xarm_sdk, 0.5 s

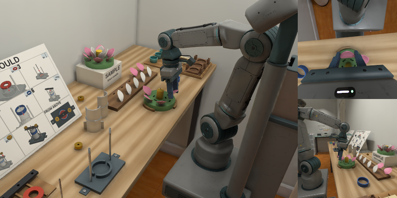R 277 -28 69, -19 -1 -98, -8 100 0, 44. Camera -120 901 649, 41 -75 -52, -86 -51 6
arm.set_servo_cartesian([276.6, -28.1, 69.2, 179.9, -10.7, -175.5])
arm.set_gripper_position(340)

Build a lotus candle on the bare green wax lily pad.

arm.set_servo_cartesian([276.9, -29.2, 59.0, 179.9, -10.6, -175.4])
arm.set_gripper_position(314)
